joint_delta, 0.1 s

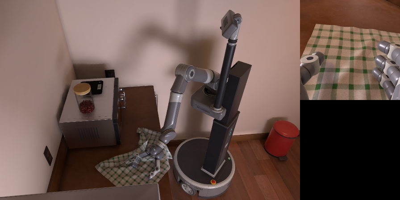R joints -76 53 16 98 16 -39 77, 76 805 956, 2 89 -45, 100 2 8, 99, tips 0 -62 176, 30 60 178, 0 60 178, -30 60 178. Torso joints 806. Camera -479 1373 2166, 50 -58 -64, -77 -64 -1

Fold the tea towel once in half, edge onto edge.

R500503500500501497500501t500500500i500500500
